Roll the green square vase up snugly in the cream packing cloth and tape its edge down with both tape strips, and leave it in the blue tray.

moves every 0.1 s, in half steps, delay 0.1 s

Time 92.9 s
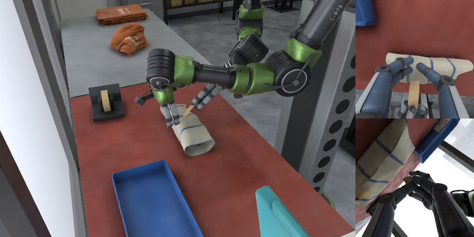C535 R511628451427543446513432428000t500494646i512502647m488503647e571603552 L489638443517598506466500594005t500512645i512490647m488489647e571596435

hold
hold
R504516502 L516492500490492499500t500504500i500495500m500496500
R507532507 L530484500482486496500t500512500i500487500m500488500
R517540510 L542482501476482495500i500488500
R525536513 L548484504474482495500
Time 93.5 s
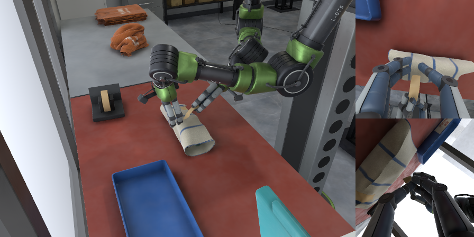C535 R512632451428543446513432428000t500494646i512502647m488503647e571603553 L492636443518598501461506592018t500518645i512483647m488483647e573597435

R531532512 L550492504478484495500
R531532512 L550500506484488496500
R529532510 L547510508
R523532509 L545518512
R519532508 L541522511
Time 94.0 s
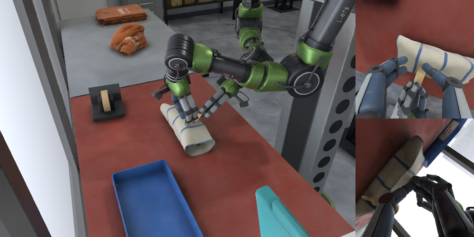C535 R518639454428543446514432428000t500494646i512502647m488503647e571603557 L503636444521597490453519586029t500524645i512477647m488477647e582600438

R515530506 L533520510
R510520503 L521520507
L512520503
L506520501
R502500500 L504518500
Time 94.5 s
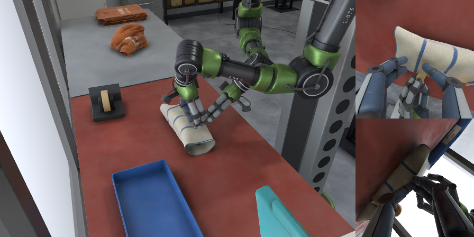C535 R520644454428543446514432428000t500494646i512502647m488503647e570602558 L508641445521597490453519586029t500524645i512477647m488477647e588602439

R506500503 L506512503
R508500503 L508506503
R510500503 L512504503t500501501
R510500503 L512502503t500502501
hold
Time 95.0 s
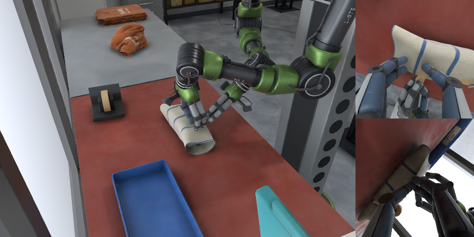C535 R521644455428543446514432428000t500494646i512502647m488503647e570602558 L509643446521597490453519586028t500522645i512477647m488477647e590602439

Lt500503501
hold
R502498500 Lt500504501
hold
Rt500507497
R504496500497504494500t500502498i500499498m500499498
R504496499496510487500t500494499i500508499m500508499 Lt500504502
R500498496491520475500t500488500i500515500m500513500
R493502493487528462500t500487500i500515500m500514500 L504504500
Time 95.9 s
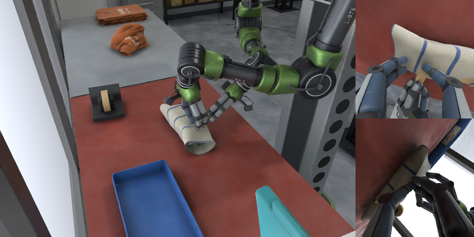C535 R522644455428545447510431429000t500494645i512503646m488504647e570602558 L509643446521597490453519586029t500523645i512477647m488477647e590602439

R489510493484538454500t500489500m500510500 L504504500t500505501
R487516494482544451500t500493500i500505500m500504500
R490514497488534464500t500495500
hold
Rt500500501
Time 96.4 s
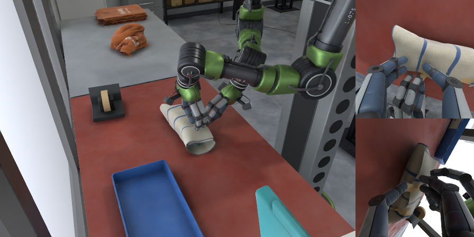C535 R520647454432561460470426440021t500479645i512517646m488517647e570603550 L509642446521597491453518586029t500524645i512477647m488477647e591602439

Rt500503500 Lt500505501
R502498502498500500500
Rt500503500
hold
R500500500t500501500
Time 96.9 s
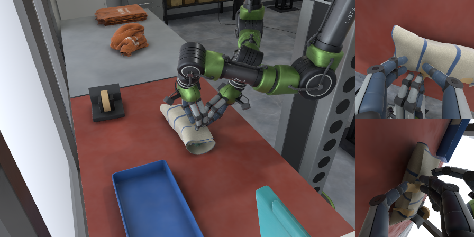C535 R519647454433563460466427441018t500481646i512517646m488517647e570603550 L509642446521597490453518586030t500524645i512477647m488477647e591602439

R500504500499508494500
R498508502496516485500
R498510502492522481500
R498512502493522479500
R498512502495524479500
R498512504495524479500
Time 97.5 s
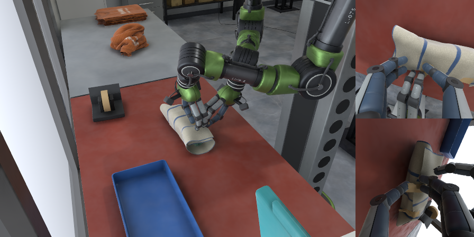C535 R519649454435568465453428448018t500482646i512517646m488518647e570604547 L509642446521597491453518586030t500525645i512477647m488477647e591602439

R496514503495526479500t500505500i500495500
R491516505495526479500m500499500 Lt500502502
R488516502495526479500t500505500
R488516502497524479500t500504500i500495500 Lt500501501
R500500500500500500500t500503499i500498499m500496499 L500500500500500500500
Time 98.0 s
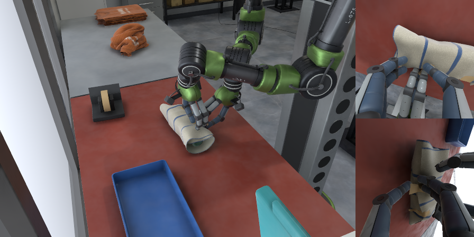C535 R518650454440575474435434462013t500486646i512513647m488521647e569604543 L510642446521597491453518587032t500526646i512477647m488477647e591602439

Rt500505498i500497499m500493499
Ri500497499m500492499 Lt500499500
Rm500493499 Lt500499500
Lt500499500
Rt500502500 Lt500499500
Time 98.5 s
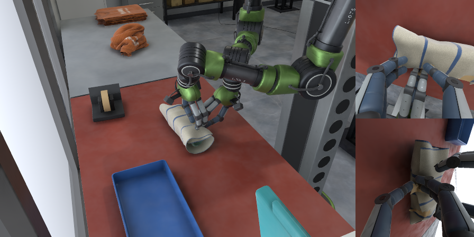C535 R518650454439575474435434462005t500492644i512509646m488518646e569604543 L509642446521597491453518587032t500526646i512477647m488477647e591602439

Lt500498500
R500502500500502498500 Lt500498499
R502500498497512496500t500499500i500501500 Lt500498499
R502500498493520491500t500496501i500503501m500494500 Lt500498499
R502504498493520493500t500494501i500504501 L500500500
R502510500495514495500t500497501i500501501m500499500
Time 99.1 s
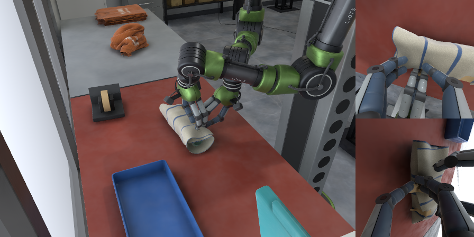C535 R518650454440576476431435467004t500492644i512509646m488517646e569604543 L509642446521597491453518587030t500524645i512477647m488477647e591602439

R502514502t500501500m500498499
R500518504t500506498i500496499m500495498
R498520504
R498522504
R500500500500500500500
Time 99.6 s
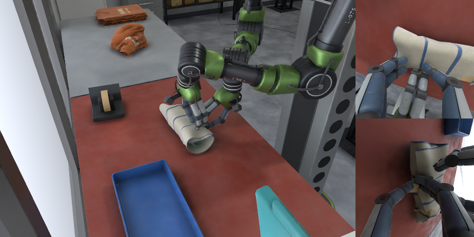C535 R518651453439576477429435474004t500493644i512508646m488520646e569604542 L509642446520597491453518587029t500523645i512477647m488477647e591602439

hold
hold
Lt500501500
hold
hold
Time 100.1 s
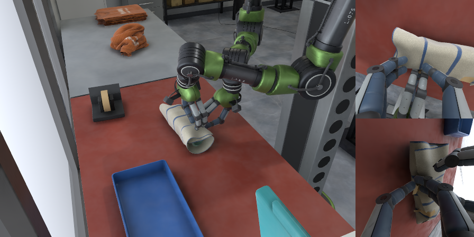C535 R518651453439576477429435474000t500494643i512507645m488516646e569604542 L509642446521597491453518587029t500523645i512477647m488477647e591602439

hold
hold
R502500502 L501496504
R504500502500500498500t500499501i500501500 L501494508
R506500503t500493502i500506501m500501500 L501496510t500501501
R508500503t500490502i500508501 L501502508
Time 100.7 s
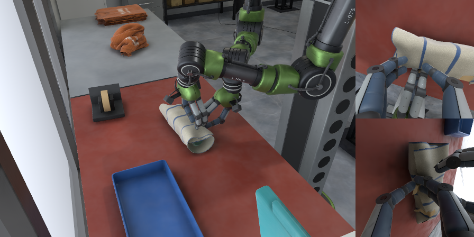C535 R518651454439576477429435473001t500494644i512508645m488515646e569604542 L509642447521597491453518587030t500524645i512477647m488477647e591602439

R512500503t500485501i500513501m500506500
R517500506t500492501i500506501m500501501
R525502511t500485500i500511500m500509500
R528502516t500485500i500513500m500513500 Lt500500499
R534506520t500488500m500511500 L504500499
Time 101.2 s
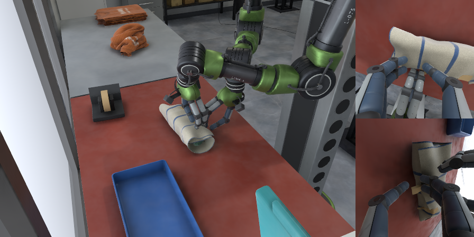C535 R522651455440576477428436473027t500477645i512520647m488521647e569604544 L509642447521597491453518587030t500524646i512477647m488477647e591602439

R537508525t500495500 L505500495
R539508525 L505500493
R535506525 L505500493
R524504515 L505498495
L502498496
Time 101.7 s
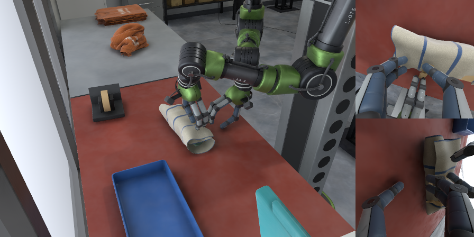C535 R529653460440576477428435473045t500468645i512530647m488530647e571603551 L510642446521597491453518587030t500524645i512477647m488477647e591602439

hold
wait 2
Rm500499500
R506496503497506496500t500491500i500509500m500508499 L502500502502496496500
R511490505489518491500t500487500i500513500m500515499 L500500502507492491500
R513480508480532483500m500517499 L500500502512486483500
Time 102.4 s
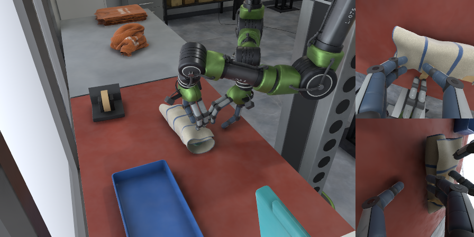C535 R530653460440577478428436474047t500467645i512532647m488532647e571603552 L510642446521597491453518586030t500524645i512477647m488477647e591602439

R507472511473546476500t500492500m500508500 L500500504515484480500t500500501
R496466514467556472500m500502500 L500500504513484479500
R484464516464562469500t500499500m500498500 L500500504510486483500
R474464515464564469500i500501500 L502502502508490487500
R468464516465566472500 L502504502
